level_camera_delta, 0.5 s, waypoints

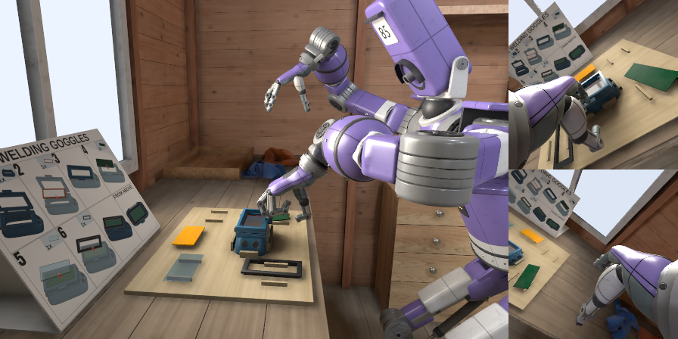R 104 62 1102, 0 100 0, -100 0 7, 96, tips 15 -12 123, 21 106 124, 4 106 125, -13 107 122. L 68 303 771, 0 100 0, 99 0 -12, 32, tips 15 -14 109, 16 -79 108, 6 -44 74, -10 -41 66. Camera 365, 0 23 97, 100 0 0

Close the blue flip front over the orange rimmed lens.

R499500500500500500500 L502494501500501498502t500501501i499498504m500500501r500500500
